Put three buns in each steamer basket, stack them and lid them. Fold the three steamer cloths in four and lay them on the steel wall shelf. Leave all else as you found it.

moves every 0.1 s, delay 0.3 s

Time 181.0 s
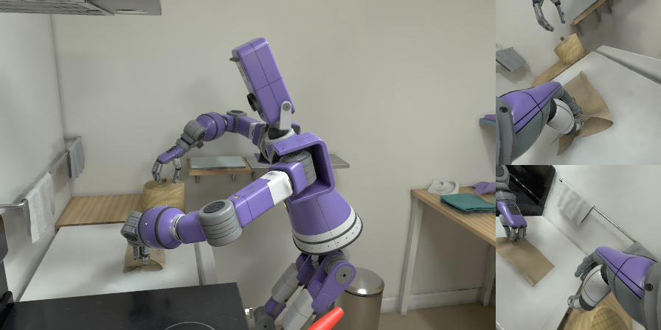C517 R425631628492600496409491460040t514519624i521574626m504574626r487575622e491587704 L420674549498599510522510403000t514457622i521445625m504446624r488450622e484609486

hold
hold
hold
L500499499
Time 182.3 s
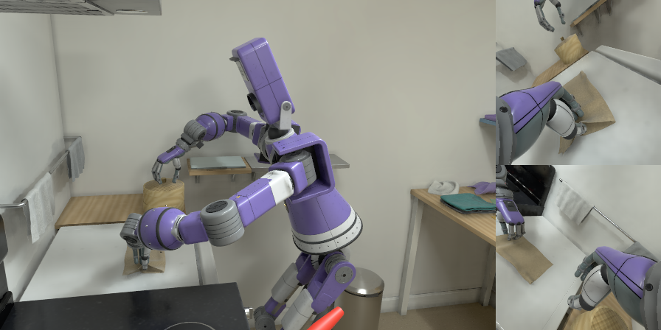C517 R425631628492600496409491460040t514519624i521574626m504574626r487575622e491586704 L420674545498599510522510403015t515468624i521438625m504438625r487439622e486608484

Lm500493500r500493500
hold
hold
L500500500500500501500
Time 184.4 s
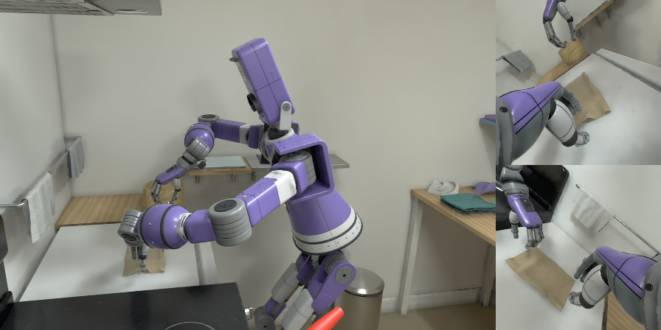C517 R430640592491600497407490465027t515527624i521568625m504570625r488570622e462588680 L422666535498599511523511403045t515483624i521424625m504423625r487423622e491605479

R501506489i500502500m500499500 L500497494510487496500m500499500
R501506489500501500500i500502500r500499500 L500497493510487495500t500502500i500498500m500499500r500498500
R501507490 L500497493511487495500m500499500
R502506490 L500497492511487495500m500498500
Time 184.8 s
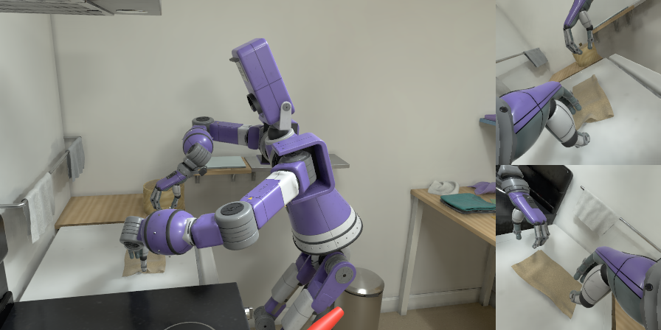C517 R431643585490599496407489465025t515528624i521567625m504569625r488570622e457589672 L422664532500597523538521410048t515485624i521422625m504421625r487421622e495606476

R502506490t500503500i500499500 L500497493510487496500t500501500i500499500r500499500
R502507490500501501500t500501500 L500497493510487496500t500502500i500499500r500499500
R501507490t500503500m500499500 L500496493510486496500i500499500r500499500
R502507490t500499500m500500501 L500497492510486495500i500498500m500499500r500498500
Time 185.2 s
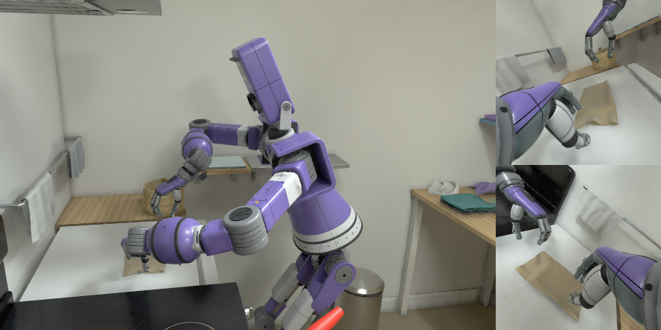C517 R432646581490599496406489466028t515525624i521568625m504568625r488569622e454591667 L422662530501593538556531423051t515486624i521420625m504420625r487420622e500608473

R501507490 L500496493511487495500
R501508490i500501500r500499500 L500497493511487495500t500502500i500498500m500498500r500498500
R501508490500501500500i500500501m500499499 L500497493511487496500e517509495
R501507490 L500497492510487496500i500499500m500498500r500499500e518511496
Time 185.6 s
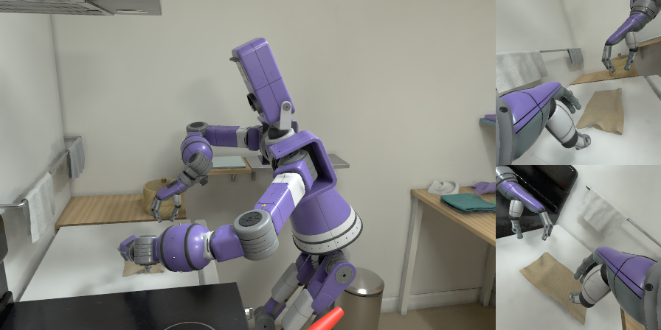C517 R433649576489599496406488467026t515527624i521568625m504568626r488569622e452594661 L422660527497585552573538443055t515488624i521418625m504418625r487418622e508610470

R501507490500501501500t500503500i500499500m500498500 L501496493510487495500r500499500e518510496
R502507490t500501500m500500501 L501495493510487495500t500501500i500498500m500498500r500498500e517507496
R502509490 L501497493511486495500m500499500e517508496
R502507489m500500499 L500496491511486496500t500502500m500498500r500498500e517507497
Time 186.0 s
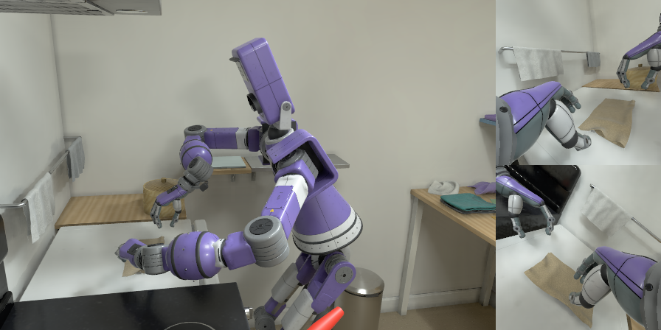C517 R433652572489599496406488468026t515526624i521568626m504567625r488568622e451596657 L422659525492578562583540461058t515490624i521417625m504417625r487416622e513613469

R501507490499501500500i500499500m500500499 L500497492510487496500m500499500e516507498
R501506490 L500496493510487496500t500502500i500498500m500498500e515506498
R501509491 L501497494510487495500m500499500r500499500e515506498
R502508490500500501500t500499500r500499500 L501496494511487495500t500502500m500499500r500498500e515506499
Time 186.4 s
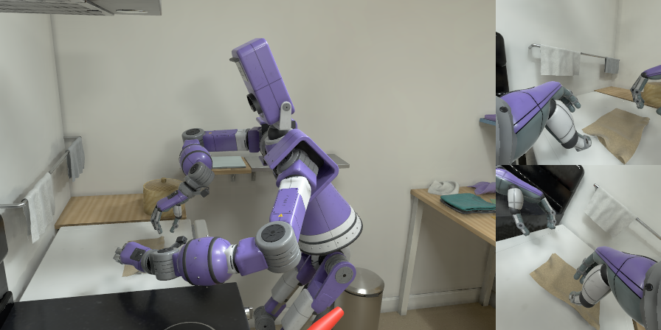C517 R434655568488599496406488469025t515527624i521567625m504567625r488568622e450598652 L422657522483568571591539484061t515491624i521415625m504415625r487414622e520616468

R501507490500501501500t500504500i500498500m500499500 L501496494511487496500m500499500e514505499
R502507490t500501500i500499500r500499500 L501497493511486496500t500502500i500499500m500498500e514505499
R502507491t500503500i500498500 L501496494510487496500e513504499
R502507490t500499500i500501500r500499500 L501495494510487495500t500502500i500498500r500499500e512503500
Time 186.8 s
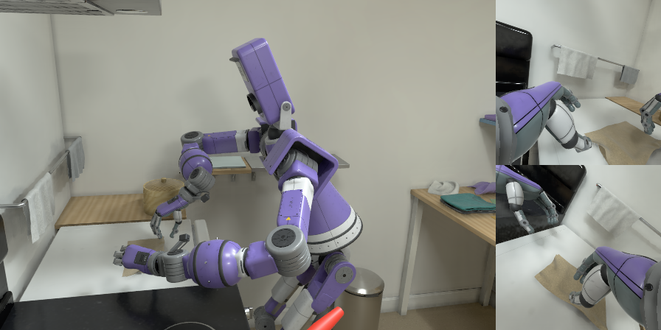C517 R435658564487599496406487470025t515527624i521566625m504567625r488567622e449601648 L422655519473559576594534507064t515493624i521414625m504414625r487413622e526618467

R502507490500501501500i500501500 L501496495510487495500m500499500
R502507490i500501500 L501497494510487496500m500499500r500498500
R501507492 L501498495509489496500
R500505494 L500497496507491497500i499499500m500499500
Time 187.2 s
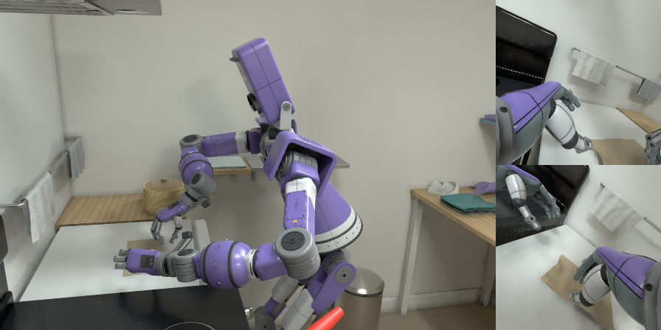C517 R436661560487599496405487470022t515529624i521565625m504566625r488566622e449603643 L422653517461549578592525530067t515494624i521412625m504412625r487412622e531619467

R500503495 L500497497505493498500
R501502496 L501499497504495498500i500499500
L501499499503497499500
R500501500 L500499500
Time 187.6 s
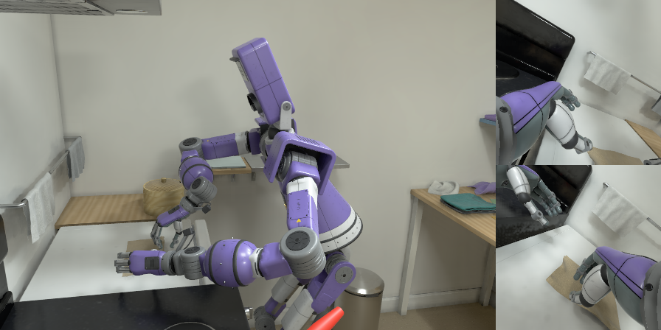C517 R436663557487599496405486471023t515528624i521566625m504566625r488566621e449605639 L422651515452542577587517546069t515495624i521411625m504411625r487410622e534619466

hold
hold
R499502497500501500500t500499500m500501500
R499505494500503500500t500504499i500498499m500499500r500499500
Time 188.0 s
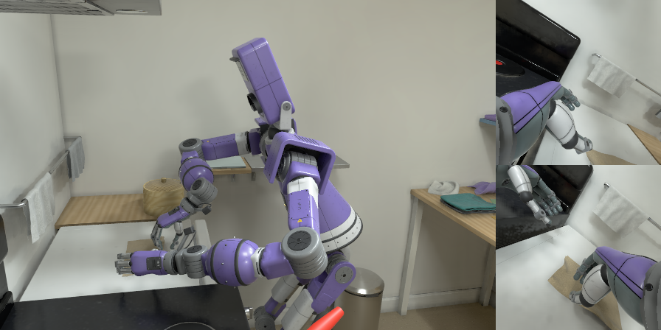C517 R436664556487599496405486471023t515528624i521566625m504566625r488566621e449606638 L422651514449539576586514550069t515495624i521411625m504411625r487410622e535619466

R499510491500504500500t500501500i500498500
R498513488500504500500t500503500m500499500r500498500
R498515488500505500500t501509498i500495499m500498499
R499516490500505500500t500499500i500501500m500500501
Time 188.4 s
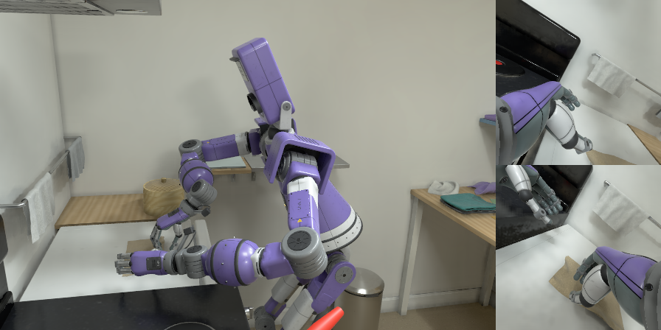C517 R436665555487599497404486474021t515529624i521565625m504566625r488565621e449607637 L422651514449540576586514550069t515495624i521411625m504411625r487410622e535619466

R500515494t500502500i500498500m500499500r500499500
R500513497t499497502i500501501m500499501
R500511499t500499500m500499500e501503498
R500508500t501506498i500497499m500497499
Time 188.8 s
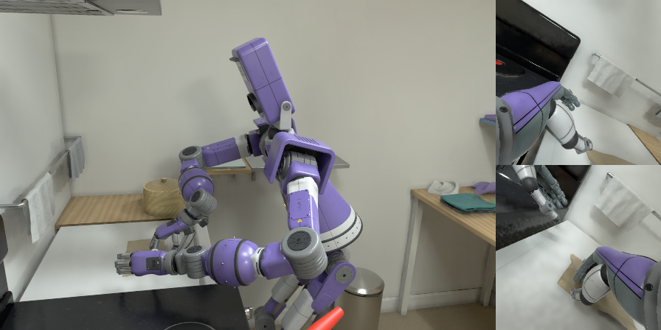C517 R435672550487599498403486480016t515533623i521563625m504565625r488564621e451611630 L422651514449540576586514550069t515495624i521411625m504411625r487410622e535619466

Rt500499500i500499500m500499500
Ri500501500m500499500
Ri500502501
hold
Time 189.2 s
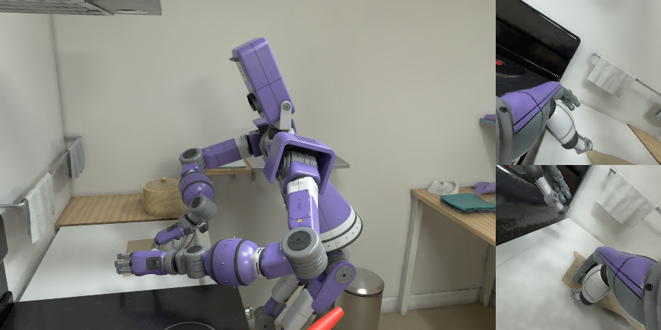C517 R436676550487599498403486480012t516535623i521561625m504563625r488563621e451613629 L422651514449540576586514550069t515495624i521411625m504411625r487410622e535619466

hold
R500501498
R501502496
R501502494
R500502493
hold
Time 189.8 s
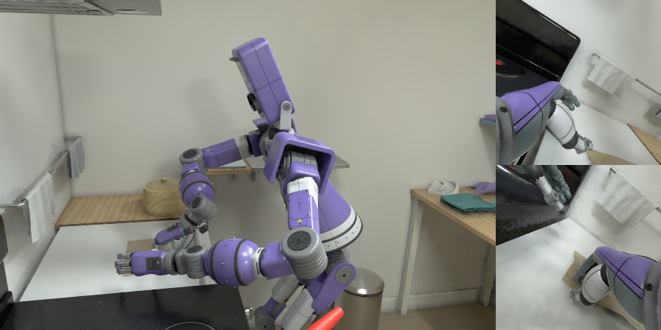C517 R436676550487599498403486480016t515531624i521563626m504562625r488563621e451614628 L422651514449540576586514550069t515495624i521411625m504411625r487410622e535619466

hold
hold
hold
R500501500
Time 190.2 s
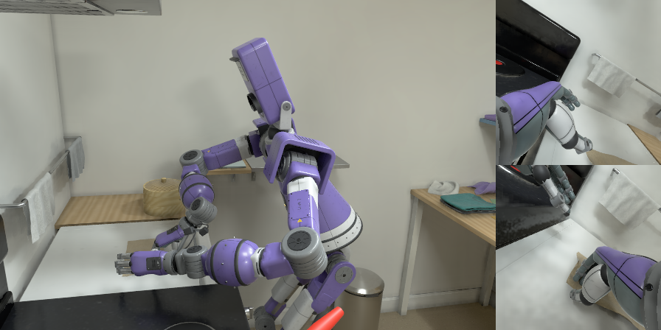C517 R436676547487599498403486480016t515531624i521563626m504562625r488563621e452614626 L422651514449540576586514550069t515495624i521411625m504411625r487410622e535619466

R500502500
R500503500
hold
Rt500500501
Rt500501501i500498500m500498500r500498500
R498503500t501503500i500496499m500499500r500493500
R497503500t501508497i500493498m500497499r500493500
R496503500t502514496i499491498m500496499r500494500
R497501500t501510497i500494498
R498499500t501509497i500495498m500497499
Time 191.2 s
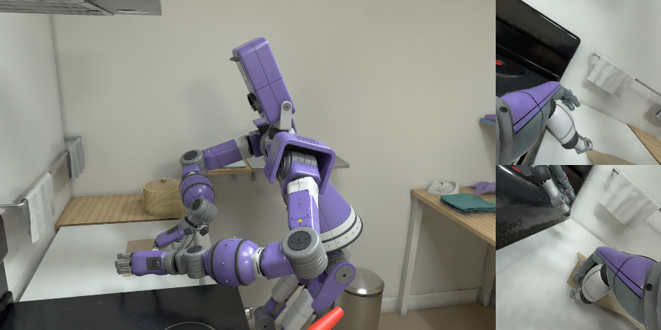C517 R436676547487599497403487480014t514532625i521561626m504561625r488561622e452615626 L422651514449540576586514550069t515495624i521411625m504411625r487410622e535619466

R498500500t501508497i500495498m500497499r500498500
R497501499r500499500
R497501499t499492504i500503502m500501502r500498500
Rt499495504i500500502m500499502r500495500
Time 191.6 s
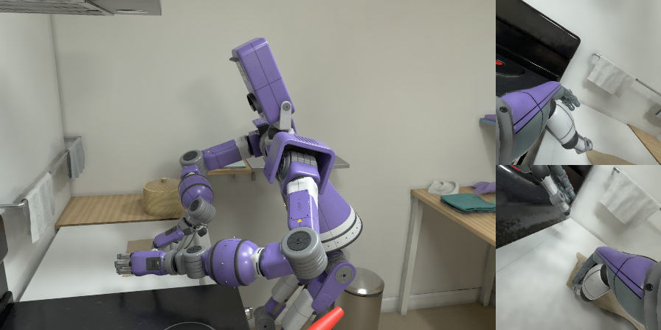C517 R435677547487599498403486480000t516543621i521554624m504557624r488555622e452615626 L422651514449540577586514550069t515495624i521411625m504411625r487410622e535619466

Rt500497502i500499501m500498501
Rt500501501i500495500m500495500r500495500
R500503501t500502501i500494499m500495500r500497500
Ri500494499m500495500
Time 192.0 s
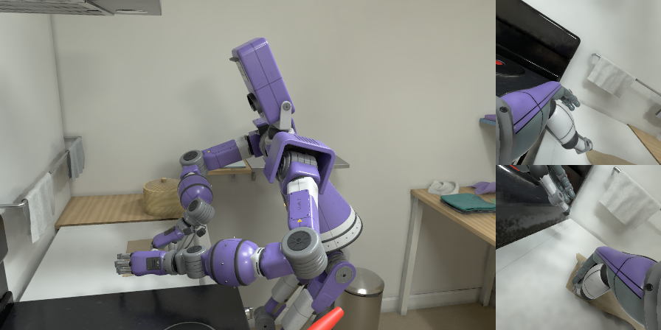C517 R434677547486599497403486480000t515542623i521556625m504556625r488552622e452615626 L422651514449540576586514550069t515495624i521411625m504411625r487410622e535619466

R500503501500500500500t500503501i500494499m500495500
Rt500503500i499496499m500499499
Rt501508497i499492497m500497498
Rt502517494i498486495m501493497
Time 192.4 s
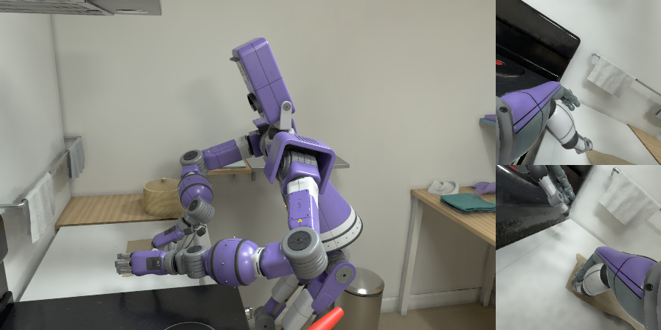C517 R434677547486599497403486480000t515544624i522553626m504551626r488547622e452615626 L422651514449540576586514550069t515495624i521411625m504411625r487410622e535619466

R500503501t502520492i498485494m501491497 L499500501498502500500
R500502501 L499501502497504501500
R500500501 L498500503496507501500
R500498501t503518493 L499501505494509501500
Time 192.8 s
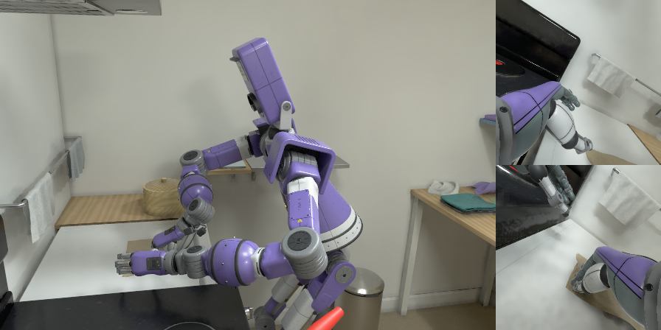C517 R434677547486599497403486480000t515545625i522552626m504550626r488547622e452615626 L422651514449540576586514550069t515495624i521411625m504411625r487410622e535619466

R500497501t502512495i500489496m500497497r500502500 L498500505492511501500
R500495501t502505498i500493498m500499499 L498502506491513501500e489499501
R500495501t501494499i501505500m500506499r500507500 L497501507490514502500e488502502
R500495501t501497500i500500499m500503500r500504500 L498501509490515502500e487502503
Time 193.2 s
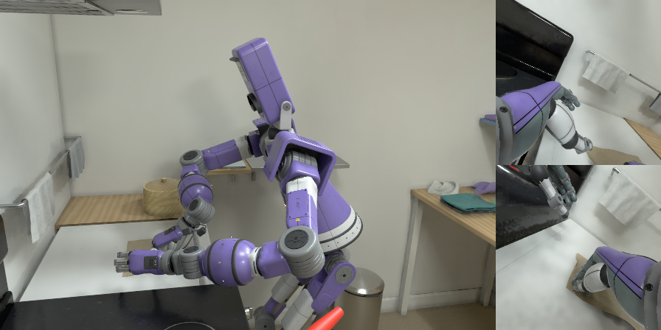C517 R434676547486599497403486480000t514546625i520552626m504549626r488547622e452614626 L422651516457545578590519539069t515495624i521411625m504411625r487410622e532616466

R500495501t501492500i500507500m500508500r500508500 L498500509491515502500
R500494501t501497500i500501499m500503500r500503500 L498501508491514501500
R501496501t500494500i500505500m500506500r500506500 L498502508490514501500
R500495501t500497500i500501500m500502500r500502500 L498501509490514502500
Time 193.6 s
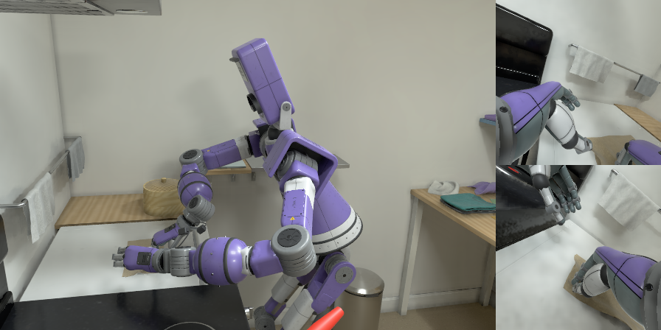C517 R434675548486599497403486480000t514542624i521554626m504552625r488553622e451614627 L421652519470554579595524520069t515495624i521411625m504411625r487410622e528617466

R500495502t500495500i500504500m500504500r500504500 L498501510490515502500
R500494503t500497500i500502500 L498502510490515502500
R500494504t500497500i500503500m500503500r500503500 L497502510490514502500
R500494505t500498500r500503500 L497502511491514502500
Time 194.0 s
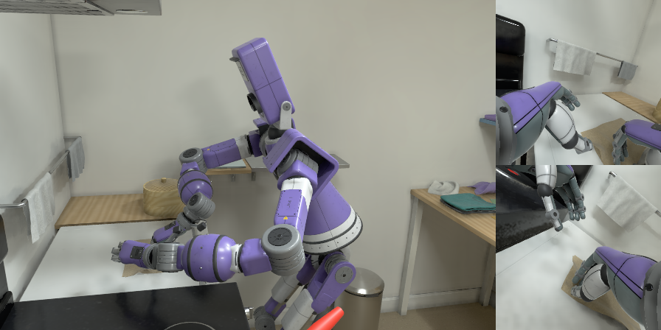C517 R434673548486599497403486480007t515536624i521558626m504558625r488558622e451613628 L421653522485564575596526497069t515495624i521411625m504411625r487410622e522618468

R500493507t500498500i500502500m500502500 L498501512490514502500
R500491508500499500500t500498500i500502500m500502500r500502500 L499501513490514503500
R499488512500498500500e497489514 L499501514490513504500
R499486517500498499500t500498500i500502500m500502500r500502500 L499502515490513505500
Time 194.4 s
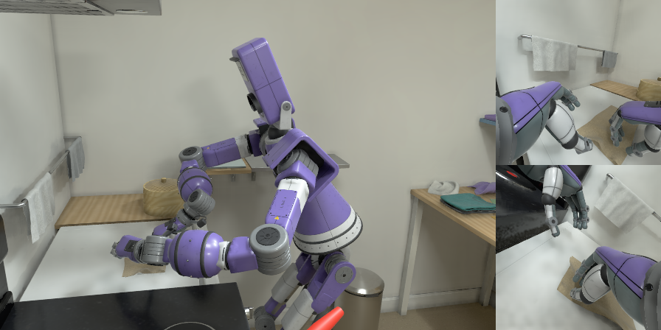C517 R434670549486599497403486480013t515533624i521561626m504561625r488561622e451611629 L420654526498574568593527473069t515495624i521411625m504411625r487410622e514619471

R498485521500497499500 L498502515490512506500
R498484523500497499500t500498500i500502500m501502500r500502500 L499502515490512507500
R498483525500497499500 L499503516490513507500e485496507
R498482525501497499500t500498500i500502500m500502500r500502500 L499502516490513507500
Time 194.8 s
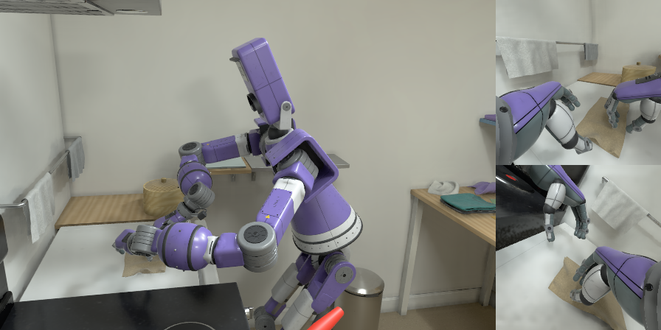C517 R433665554487599497403486478017t515531624i521563626m503563625r488564622e449608635 L420655531507583555584525452069t515495624i521411625m504411625r487410622e507619474

R498482525e503483528 L499503517490512506500
R499482525500498499500t500498500i500502500m500502500r500502500e505483528 L500504517490512506500
R499482525500497499500 L500504517490513506500
R499482525501497499500t501498500i500502500m500502500r500502500 L499504517490512506500
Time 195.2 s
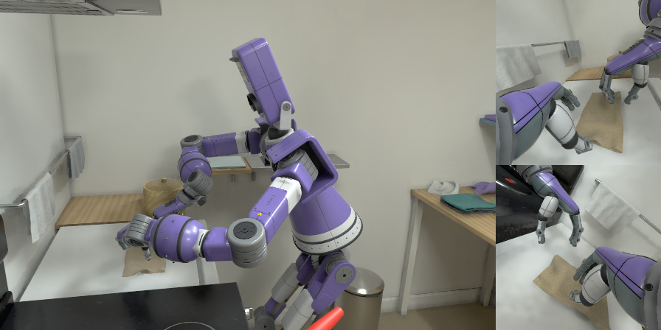C517 R432658564488599497404487474021t515529624i521565626m504565625r488566622e449603647 L419656537507591541571524434069t515495624i521411625m504411625r487410622e501618476

R499482525500497500500r500501500 L498503516490512507500
R499482526500497499500t500498500i500502500m500502500r500502500 L499504517490513507500
R499483526500497499500r500501500 L500504516490513506500
R498482525501497499500t500498500i500502500m500502500r500502500e515485528 L501505516490512506500
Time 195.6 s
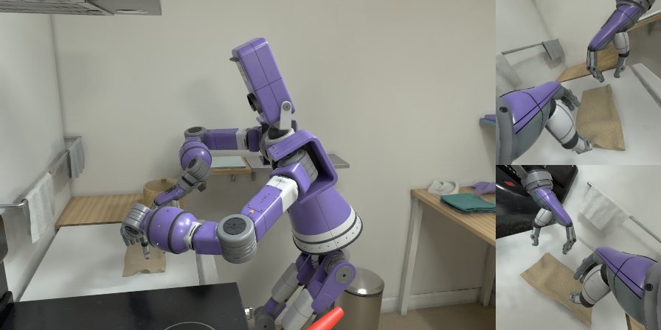C517 R432651575489599497405488470025t515527624i521567626m504567625r487568622e452597659 L419658543506596526556519420069t515495624i521411625m504411625r487410622e495617480

R498480529501497499500e518483530 L500507517492510505500
R498480532501498498500t500498500i500502500m500502500r500502500e521485532 L498509518494507503500
R499479536501498497500t500498500e525488534 L498513520496505501500
R499474538501498497500t500497500i500502500m500502500r500502500e530486534 L497510522497504501500
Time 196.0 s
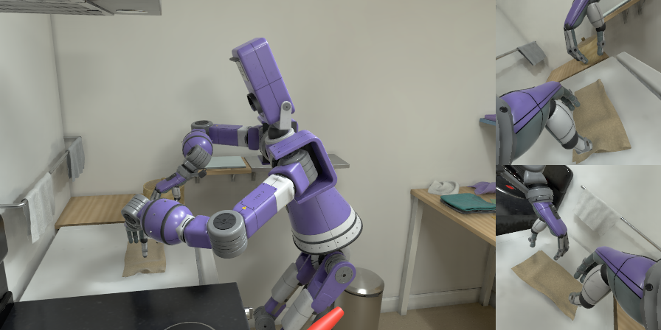C517 R431643586490599496407489466029t515525624i521569626m504569625r487570622e457592672 L418660550500599511539510408069t515495624i521411625m504411625r487410622e489616485

R499476538501497497500t500498500e531489531 L498513519498503500500
R497476538501497497500t500498500i499502500m500502500r500502500e532490529 L497512518498503500500
R498479539501497496500 L499518517498503499500
R498475538501498497500t500498500i500502500m500502500r500502500 L497511518498503500500
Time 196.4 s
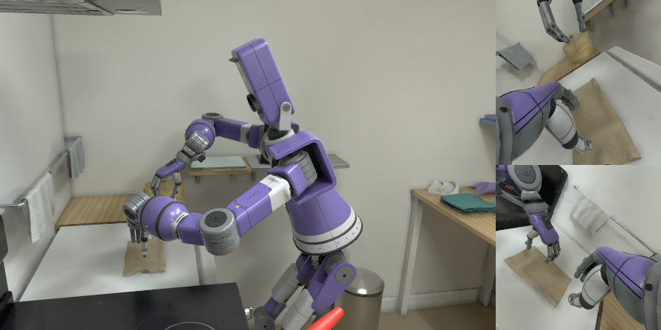C517 R430634600493600497408493463034t515523624i522571626m504571625r487572622e467586686 L417665558499600504531504405069t515495624i521411625m504411625r487410622e483618491

R498480535501498497500m500501500 L498514517498503499500
R498483529501498498500m500501500 L498510514
R498487521501499498500 L499508509499502500500
R499491515 L499505506
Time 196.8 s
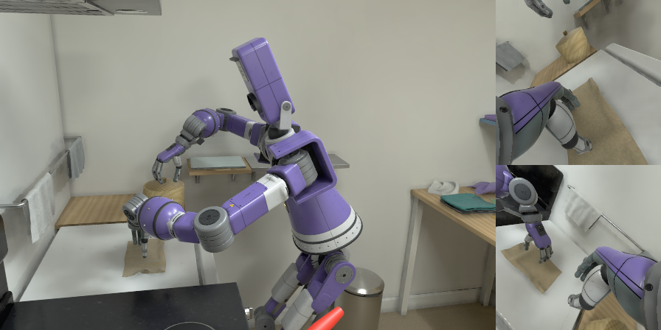C517 R429624616497600499409497459038t515521624i521573626m504573625r487574622e480583697 L416670565500600502527502404069t515495624i521411625m504411625r487410622e479619498

R499495508 L499503504
hold
hold
hold
